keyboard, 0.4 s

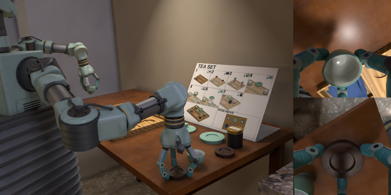R 63 427 741, 0 100 0, -90 0 44, 63, tips 0 -39 146, 34 20 146, -35 20 146. L -357 312 1556, 14 99 10, 81 -17 56, 47, tips 0 30 146, 27 -16 146, -29 -17 147. Base. Camera 442, -2 24 97, 100 7 0

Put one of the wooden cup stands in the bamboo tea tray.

R> a6 r45 w17 q2 x14 L> x15
